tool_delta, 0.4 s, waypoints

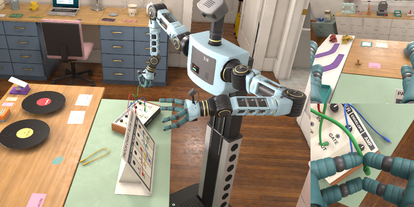R -54 1173 2016, -35 94 0, -48 -18 86, 0, tips 19 -7 110, 19 9 109, -19 6 109, -19 -5 109. L 52 743 1079, -99 15 -6, -6 0 100, 112, tips 19 66 131, 19 -66 131, -19 -66 131, -19 66 131. Base. Camera 1374, 1 54 84, 100 -2 0

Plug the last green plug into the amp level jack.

R478477500484519534501t500506496i500492494m500492494r500508494 L500500500500500500500 B500500500
